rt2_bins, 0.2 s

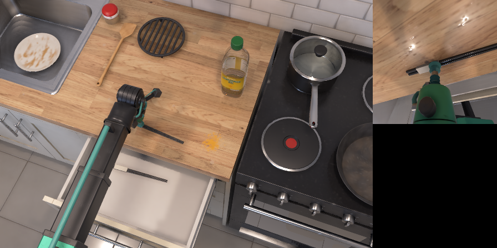R 585 562 6, 0 0 -100, 53 -85 0, 40. Camera 542 -86 1280, 13 41 -90, 91 -41 -6

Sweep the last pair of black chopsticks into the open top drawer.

0 109 108 127 128 128 130 0
